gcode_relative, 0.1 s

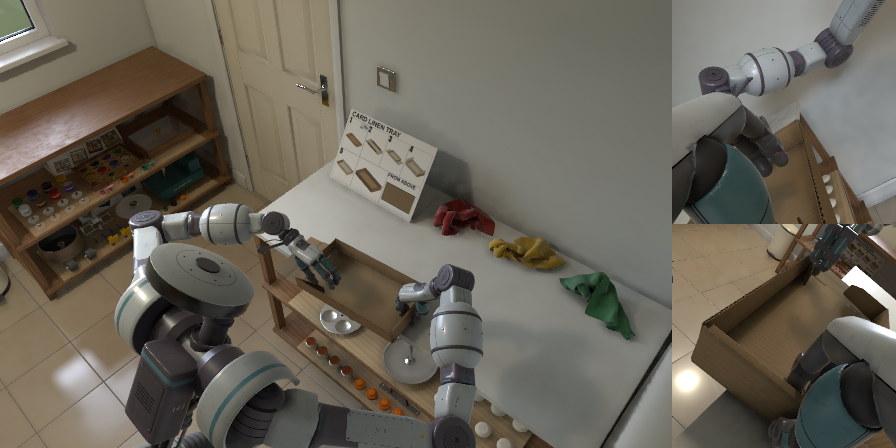R 702 -180 822, 0 1 -100, -27 96 1, 3, tips 22 49 151, 29 74 153, 5 71 153. L 581 102 868, 6 -49 -87, -10 86 -50, 74, tips 21 -11 153, 30 -106 155, 6 -106 154. Base. Camera -144 -809 2293, 47 53 -71, 71 -70 -6

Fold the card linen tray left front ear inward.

T1 G91 G1 X0.0 Y0.0 Z0.0 A0.0 B0.0 C0.0 S0.0
T2 G91 G1 X0.0 Y0.0 Z0.0 A0.0 B0.0 C0.0 S74.2
